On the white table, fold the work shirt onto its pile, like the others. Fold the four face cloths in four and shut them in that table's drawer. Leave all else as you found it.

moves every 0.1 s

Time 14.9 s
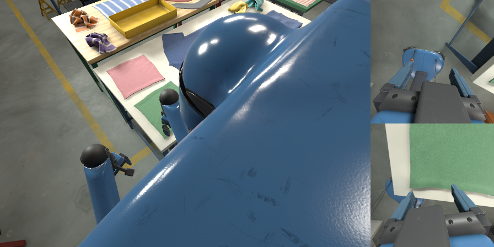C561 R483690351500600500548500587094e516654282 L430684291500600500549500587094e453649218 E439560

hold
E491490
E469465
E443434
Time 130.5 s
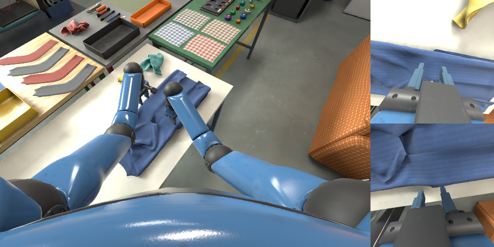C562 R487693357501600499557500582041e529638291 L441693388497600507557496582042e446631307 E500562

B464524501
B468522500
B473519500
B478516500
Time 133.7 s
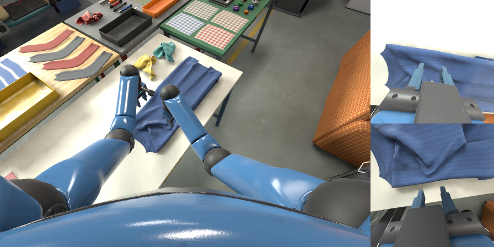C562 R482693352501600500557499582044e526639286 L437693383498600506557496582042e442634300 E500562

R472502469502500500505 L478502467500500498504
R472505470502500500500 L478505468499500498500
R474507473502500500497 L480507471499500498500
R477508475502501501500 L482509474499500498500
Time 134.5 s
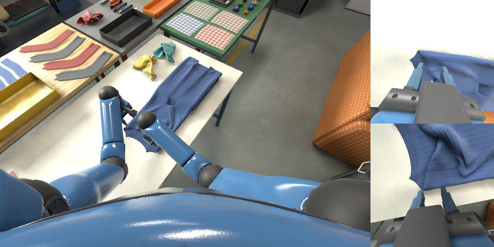C562 R462701330501600507557493582043e522643273 L421701359505600505557493582046e437646280 E500562

R487524484 L490525485500500498503
R490524489501500500500 L493524489500500498500
R494519493 L496519493
R498511497 L498511497
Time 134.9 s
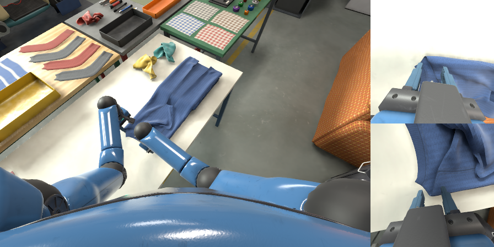C562 R458711325502600508557492582044e520643271 L419711355507600505557492582049e436647275 E500562

R500503499 L499503499500500500495
hold
hold
hold
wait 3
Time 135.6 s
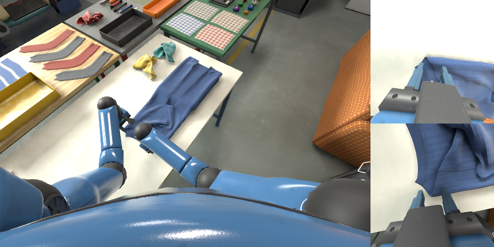C562 R458711325501600508557492582044e520643271 L418711355507600505557492582044e436647275 E500562

hold
R499500499 L500500499
hold
hold
R500499500
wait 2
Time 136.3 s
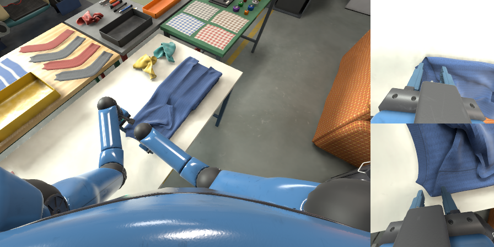C562 R458711325501600508557492582044e520643271 L418711355507600505557492582044e436647275 E500562

R500501498 L498501499
R500503497501500499500 L496502498
R500505496 L495504498
R500507496 L495507498
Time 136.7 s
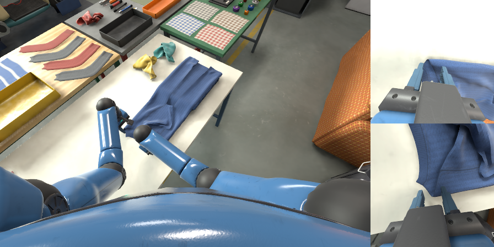C562 R458713323502600509557491582044e520643270 L416713354507600505557492582044e436648275 E500562

R500508498500499500500 L497508498501500500500
R500508500 L499508499
R500506500500500500500 L500507500
R500505500 L500504500
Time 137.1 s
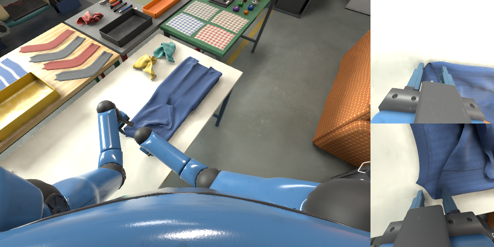C562 R458716323503600509557491582044e520643270 L416716354508600505557491582044e435648275 E500562

L500502500
hold
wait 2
R501501500
R500502500 L500501500
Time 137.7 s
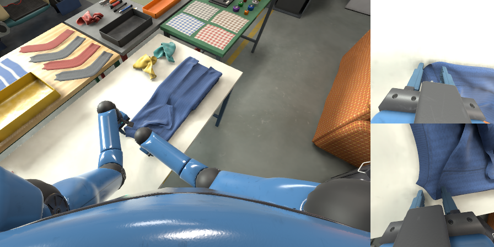C562 R458716323502600509557491582044e519643270 L416716354507600506557491582044e435648275 E500562

R500502500 L500502500
R500501500
R500502500
L500502500
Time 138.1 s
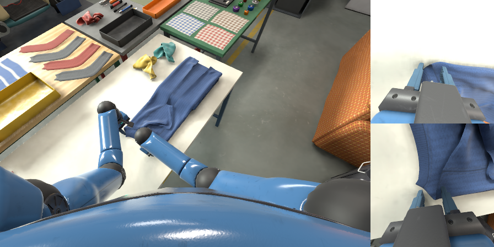C562 R458717323503600509557491582044e519643271 L416717354507600506557491582044e435648275 E500562

R500502500
R500503500
R500503500500500500478 L500502500500500500490
L500502500500500500490
L500502500499500499490
hold
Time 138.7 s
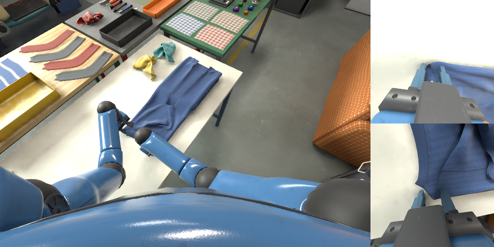C562 R458717323502600509557491582040e519643271 L416717354508600506557491582034e435647276 E500562

L500503499500500500490
L500503499500500500490
L500503499499500500490
hold
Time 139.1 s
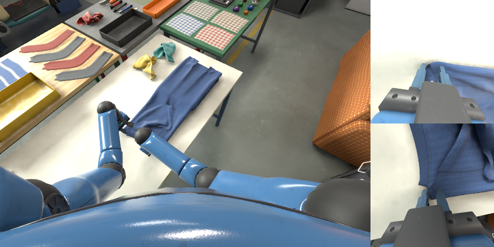C562 R458717324503599510557490582023e519643271 L416717354508599506557490582026e435647276 E500562

L500502499499500500490
R500504500 L500503499
hold
L500503499499500500496
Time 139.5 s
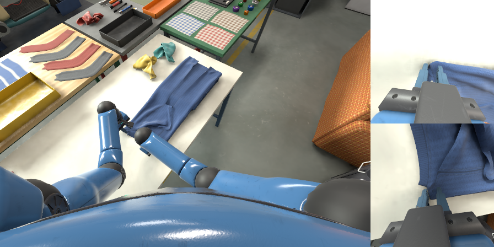C562 R458717324503599510557490582023e519643271 L416717354508600506557491582022e435647276 E500562

R500504499
L499503499
R500504499499500500490 L499503499499499500490
R500503499499500500490 L500503499499499500490
R500504499499500500490 L500503499499500500493
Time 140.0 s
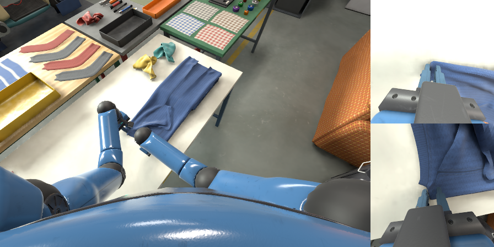C562 R458717324503599510557490582023e518643271 L416717354508600506556491582014e435647276 E500562

L499503499500500500493
hold
R501504499500500501493 L500503499499500500500
R501503500500500501493
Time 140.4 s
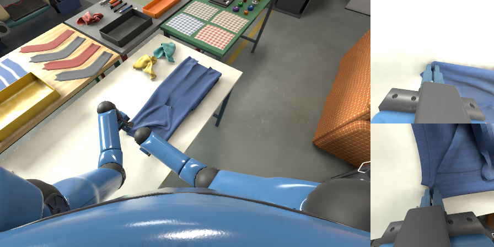C562 R458717324503599510557490582010e519643271 L416717354508600506556490582007e435648276 E500562

hold
R500504500
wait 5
L500504500
hold
R501504500 L500503499
hold
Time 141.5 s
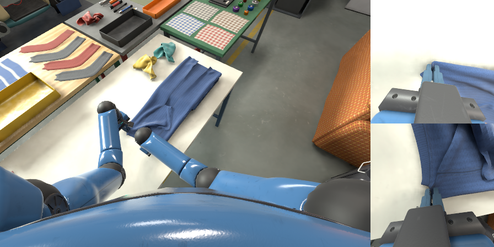C562 R458717324502599510557491582009e519643271 L416717354508600506556491582007e435647276 E500562

hold
L500503500
hold
hold
hold
hold
hold
hold
R501505500
hold
R501504500
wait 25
L500502500
R501503500499500500500 L500501500
L500501500
R501502500 L500500500
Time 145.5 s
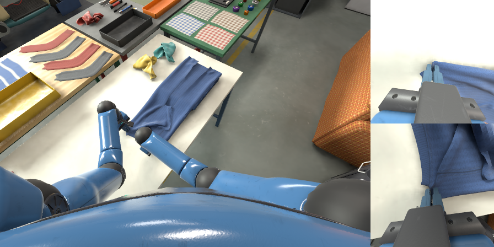C562 R458717324502600509557491582009e519643271 L416716354508600505556491582006e435647276 E500562

hold
hold
hold
R501499500 L500498500
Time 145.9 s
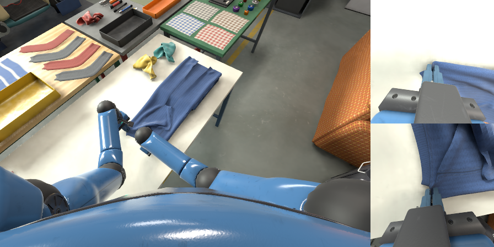C562 R458716323502600509557491582008e519643271 L416716354508600505556491582006e435647275 E500562

R501496500 L500495501
R501491501499501500500 L500491501500500501500
R501487501499501501495 L500487501500500502500
R500485501 L501486501500501502500
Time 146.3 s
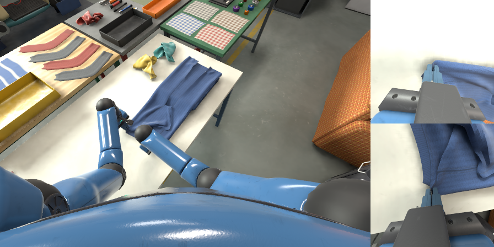C562 R458712323501600508557493582006e520643270 L416711354506600505557492582005e436648275 E500562

R501486500500500501500 L501486501500501502500
R500488500 L501488500
R500492500 L500492500500500501500
R500496501 L500496501
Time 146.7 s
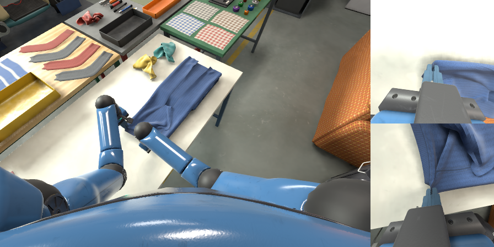C562 R458708324500600508557493582003e521644270 L416707354504600505557493582005e436648275 E500562

hold
hold
hold
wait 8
R501493500500500501500 L500494500500500501500
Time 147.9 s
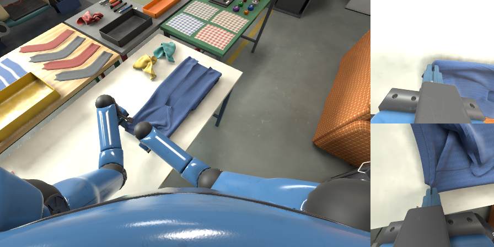C562 R458707324501600508557493582003e521644270 L416707355504600505557493582005e436648275 E500562

R501486501500500502500 L501487501501499503500
R502480501501500503500 L502480502502499504500
R504475502501500504500 L503475503502500504500
R505472503501499504500 L503472504501500505500
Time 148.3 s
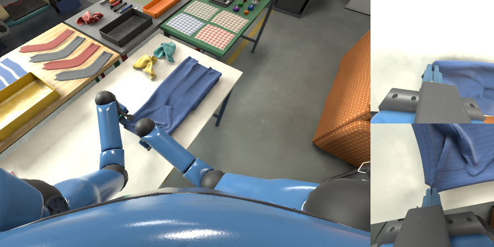C562 R459699325496599509558495582003e524645269 L417699355499600507557494582005e437648274 E500562

R504472505501499504500 L503472505502499505500
R504473505501500504500 L503473506502499506500
R504472505500500505500 L504473506501500506500
R504473506500500506500 L504473506500500507500
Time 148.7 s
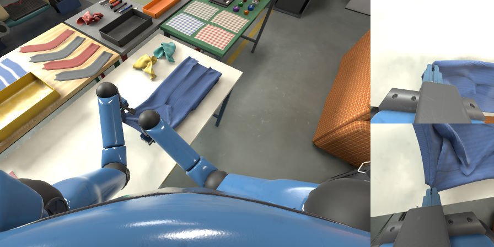C562 R461686327488599511557498582003e526646269 L419686358490599510557497582005e439648276 E500562

R504473506500499507500 L504473506500500508500
R506473507500499508500 L505473506500500508500
R506474507500500507500 L505473507500499508500
R504479506499500506500 L505479506500499507500
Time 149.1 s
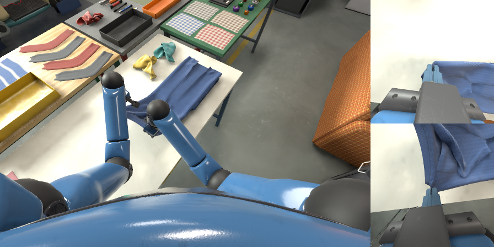C562 R463674330477597511556504582003e529646270 L421674361478597510556504583005e441646281 E500562

R503485505499500504500 L503485505500500505500
R502492502500500502500 L501493502
R500497500 L500498500500500501500
hold
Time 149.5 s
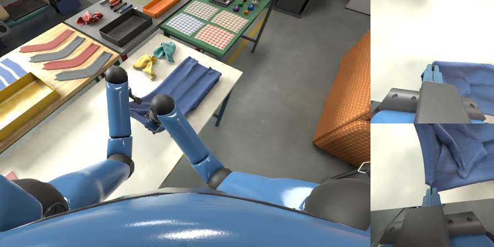C562 R464670331473596510556507583003e529646271 L422670362473596510556507583005e442645283 E500562

L500499500
hold
hold
hold
hold
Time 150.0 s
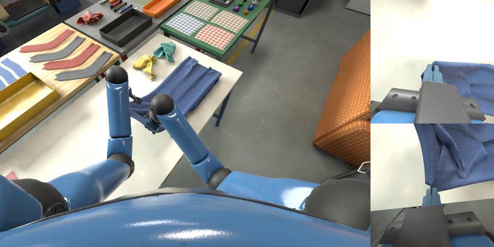C562 R464670331473596510556507583003e529646271 L422670362473596510556507583005e442645283 E500562

hold
hold
B503498500
B506496500
B509493500
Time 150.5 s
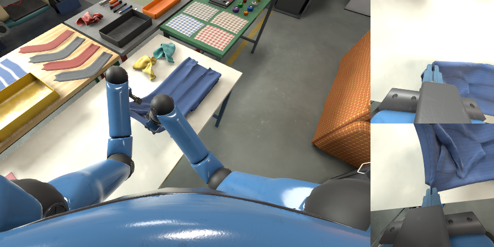C562 R464670332473596510556507583003e529646271 L422670362473596510556507583005e442645283 E500562

B512491500
B515490500
B518488500
B520486501
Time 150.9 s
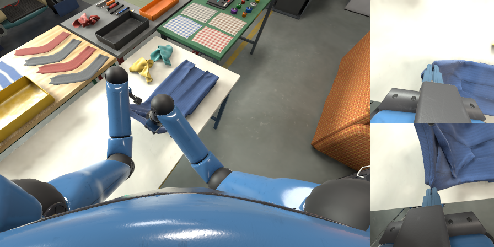C562 R464670331473596510556507583003e528646270 L422670362473596510556507583005e442645282 E500562

B522485501
B524484500
B526482500
B528480500
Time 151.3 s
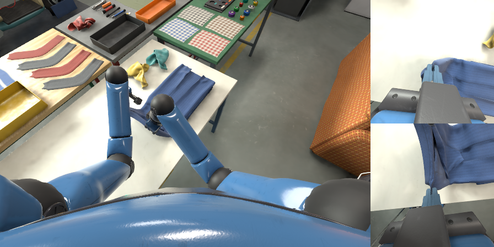C562 R464670331473596510556507583003e528646270 L422670362473596510556507583005e441645282 E500562

B530479500
B532478500
B533477500
B535476500
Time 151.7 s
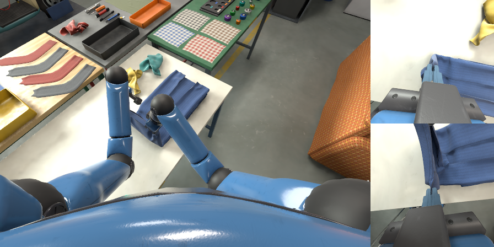C562 R464670331473596510556507583003e528646269 L422670362473596510556507583005e441645281 E500562

L500500500 B536475500
B536475500
B537475501
B537474501
